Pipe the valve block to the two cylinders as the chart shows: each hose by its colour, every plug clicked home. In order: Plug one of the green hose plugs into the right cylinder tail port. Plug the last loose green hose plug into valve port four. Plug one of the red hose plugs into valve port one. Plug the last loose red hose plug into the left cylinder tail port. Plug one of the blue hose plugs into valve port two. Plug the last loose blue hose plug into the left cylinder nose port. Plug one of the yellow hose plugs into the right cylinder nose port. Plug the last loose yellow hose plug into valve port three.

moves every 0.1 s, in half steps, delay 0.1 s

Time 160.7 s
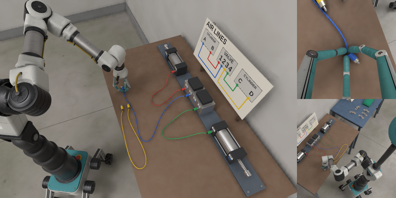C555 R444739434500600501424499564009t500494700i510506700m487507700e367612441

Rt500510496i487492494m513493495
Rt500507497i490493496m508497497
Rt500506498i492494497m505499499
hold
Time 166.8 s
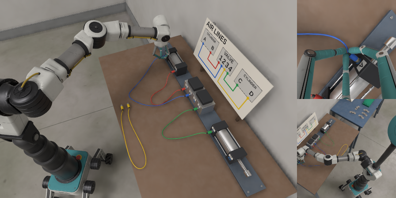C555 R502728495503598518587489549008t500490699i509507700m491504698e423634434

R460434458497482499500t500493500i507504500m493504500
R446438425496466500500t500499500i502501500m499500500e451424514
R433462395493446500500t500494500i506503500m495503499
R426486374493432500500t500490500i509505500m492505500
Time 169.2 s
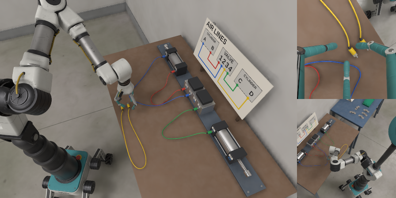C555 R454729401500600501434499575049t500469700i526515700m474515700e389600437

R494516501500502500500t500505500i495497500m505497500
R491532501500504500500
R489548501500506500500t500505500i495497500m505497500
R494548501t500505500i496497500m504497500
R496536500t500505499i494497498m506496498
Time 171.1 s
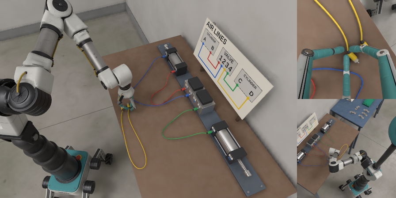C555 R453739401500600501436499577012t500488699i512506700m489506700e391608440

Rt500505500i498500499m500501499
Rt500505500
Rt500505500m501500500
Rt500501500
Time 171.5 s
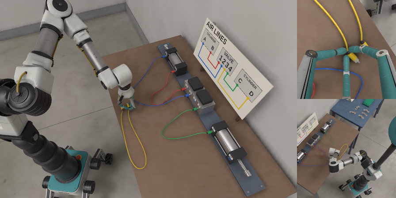C555 R453739401500600501436499577009t500494700i511506700m488507700e391608440

Rt500504498i493495498m507496498
Rt500508496i487492495m512493495
Rt500508497i489493496m511494496
hold
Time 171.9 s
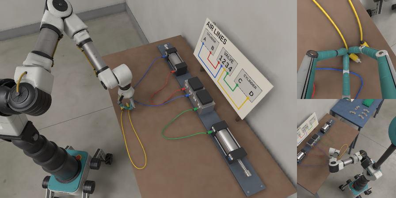C555 R453739401500600501436499577002t500496699i508506699m493503698e391608440

hold
R497478499i490493496
R499456498500502500500
R510428490500508500500t500508497i489493496m508497497e506442478
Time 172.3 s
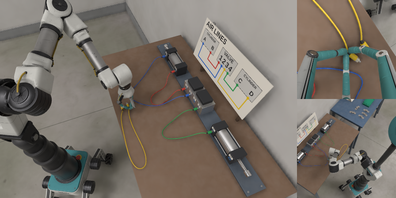C555 R453737401500600501436499577002t500496699i508506699m493503698e391608440

R527416475500516500500e524432470
R561430446503530501500
R593456421505546501500
R614482400505556501500m508496497
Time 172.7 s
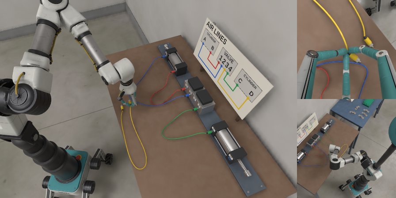C555 R459726397500600502445498583002t500496699i508506699m493503698e393598436

R619494390505562501500
R618498384504562500500
R615496383506564499500e647522430
R615496383505564497500e636524424
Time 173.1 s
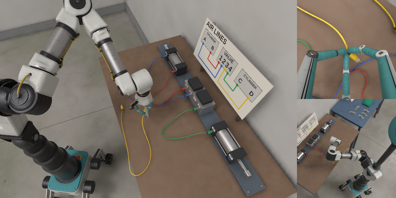C555 R479725380500600505477495597002t500496699i508506699m493503698e418599429

R615496386505564497500
R613494387504564495500
R609490389504562495500
R610486391504562495500t500505498i492495497m505498498
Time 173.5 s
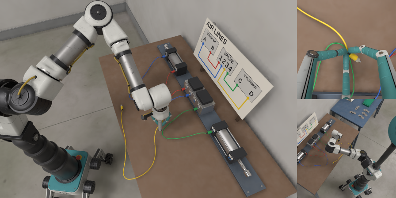C555 R499725362504600508513492599002t500496699i509506699m493503698e439603416

R612486390504564495500m504499499
R616488392504564495500
R616490392503564494500
R617492391503564494500
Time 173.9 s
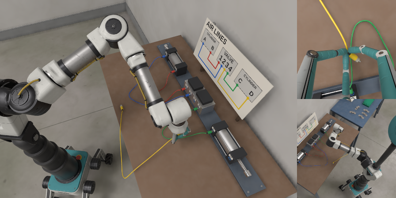C555 R518723345508599508547489588001t500496699i509506699m493502698e454609403

R617496391502564492500t500506498i491494497m505499498
R617498391502564492500t500507498i490493497m506498498
R617502394502562492500t500508497i489493496m507498497
R613508408500554493500i488492495m508497497
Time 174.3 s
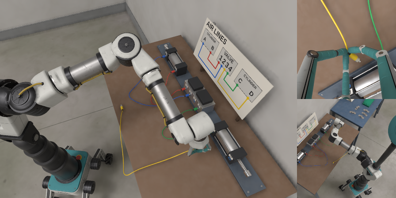C555 R539723328513599505574487565001t500497699i509506699m494502698e465616387

R606516428500546493500
R589524458501530495500t500508497
R569524484501518495500
R540518498
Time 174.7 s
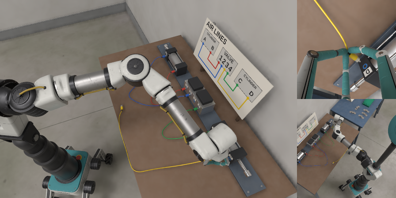C555 R557726317516599502588485546000t500497699i509506699m494501697e472625370

Rt500506498i491494497m504500499
R503500501
R496496500499500498500
R496496500
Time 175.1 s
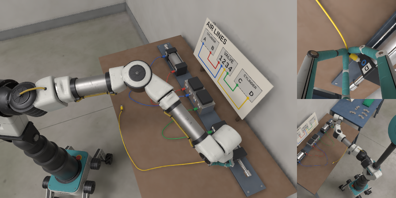C555 R561728317518598502588483544000t500497699i509506699m494501698e474628365

hold
hold
hold
hold
R499498498499494503500t500507497i489493496m506499498
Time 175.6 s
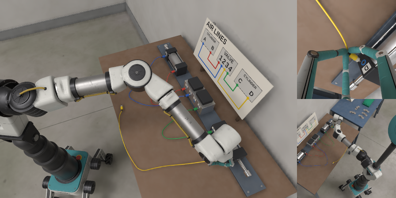C555 R561728317518598501588483544000t500497699i509506699m494501698e474628365

R505498497499490505500
R510500497500486507500
R513498499500486507500
R515498503
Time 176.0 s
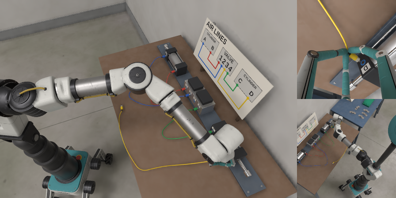C555 R562728317515599501587486548000t500497699i509506699m494501697e474629362

R517496506
R516496507
R517494509m506499498
R519494512t500509496i488493495m507499497
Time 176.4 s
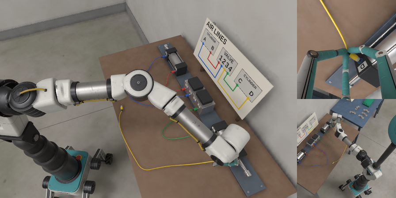C555 R565728318513599501585488551000t500496699i509505699m494501697e475631357

R520494514t500511496i486493495m509498497
R515496514t500514495i485493494m510498497
R510496513
R501498509
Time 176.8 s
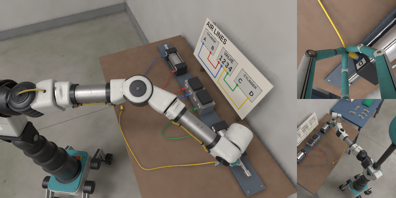C555 R567728318512599501585489551002t500492700i509500700m496497696e475633352

R492500502
R486500499
R482498497
R485498497
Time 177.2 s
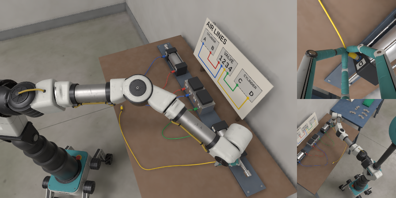C555 R566728318513599502585488551001t500493700i509502700m496498697e475633353

R487496498
Rt500508497i490496496m504501499
Rt500509497i489495496m505500499
Rt500508497m504500499
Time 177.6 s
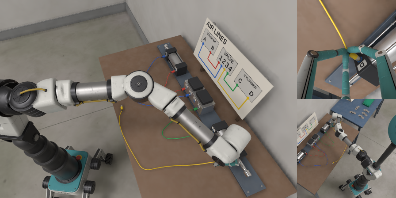C555 R566728317513599502585487551000t500496700i509505700m496500697e475631356

R491496501t500508497m505499499
Ri488493496
hold
R497496502
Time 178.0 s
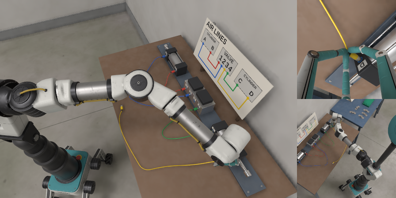C555 R565728317514599502585487551000t500497699i509506700m495501697e475631357

R503496505m506498498
R507496508t500508497
R511496512i487493495
R516496516t500511496i486492494m508498497
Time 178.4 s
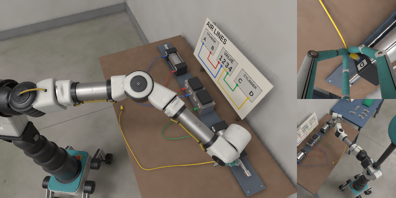C555 R566728317513599502585488551000t500496700i509505700m495500697e475632356

R520498519t500513495i484492493m509498497
R520498519
R517494518
R513494518m509501497
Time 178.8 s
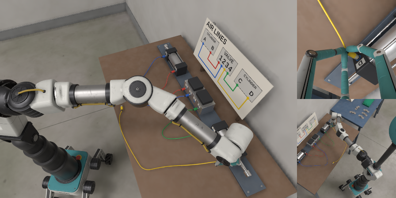C555 R567728318512599501585489551003t500491701i509499699m496496697e475633351

R509496520501498497500
R511500519
R513500515
R514500513
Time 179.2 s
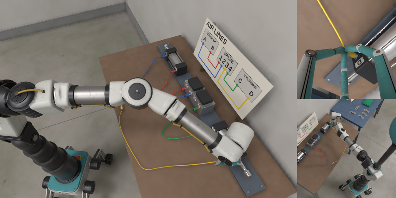C555 R567727318512599501585489551004t500490701i507497698m495495697e475634350

R510500513
R500500512
R490502506
R480502502
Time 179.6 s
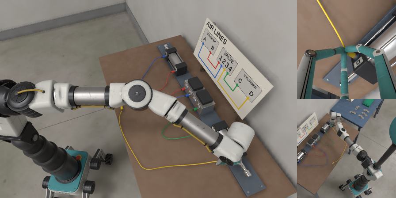C555 R568728319512599501585489551003t500490701i507498698m495496697e475634349

R476502498
R477500497
R482498497
R487498498m510498496
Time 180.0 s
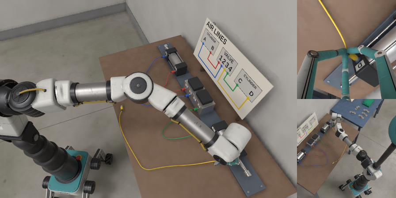C555 R566728318513599501585488551000t500497699i506504699m495499697e475632355

hold
hold
Rt500508496i489492496m509498497
R492496498t500503498i493495498m506499499
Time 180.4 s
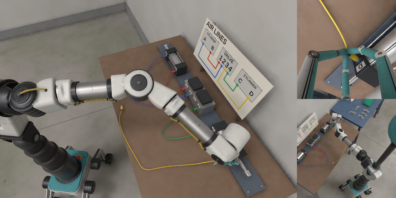C555 R565728318514599502585488551000t500498699i506505698m494501698e475631357

R491490496t500491500i503501501m495505502
R488482495t500493501i502499501m498504502
R479462496t500488501i507501500m494506501
R467442503500496500500t500496500i504500500m498502500
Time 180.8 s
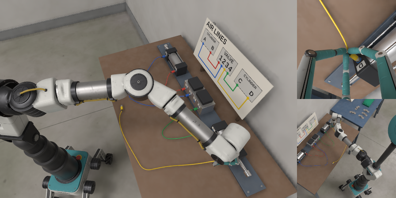C555 R565728318513599501585488551005t500492699i508506699m492504699e475631358

R437434522501486502500t500493500i506504500m493504500
R408440544499472503500t500490500i509506500m490505500
R380460569499460503500t500486500i512507500m487507500
R367480585498452504500t500499500i501501500m499501500
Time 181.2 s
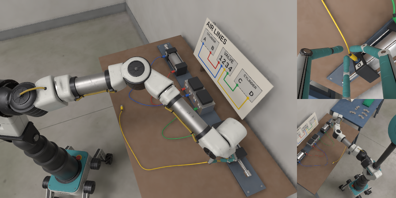C555 R557719320513599503582488557022t500482700i515509699m485509699e472624370

R358496595499446505500t500499500i502501500m498501500
R356504599497444506500t500496500i504502500m497502500
R356506599497444506500i506503500
R356506599497444506500t500499500i501501500m499501500
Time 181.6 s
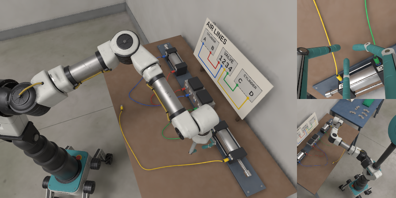C555 R535717335511599505562489577036t500476700i521512699m479512699e462614391

R359506599497444506500t500498500i502501500m498501500e422472598
R360504601497444506500i501501500e416472592
R359504599496444505500
R354502600498444504500t500498500i502501500m498501500
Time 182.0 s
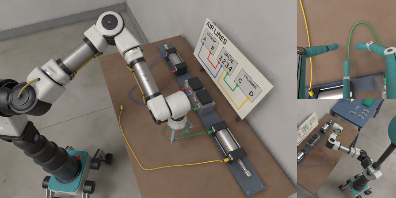C555 R512718351507600505535492593044t500471700i525514700m476514699e448607409

R353504598498446504500t500499500
R353504598496446505500
R356508599496446505500
R363512595496448505500e378484561
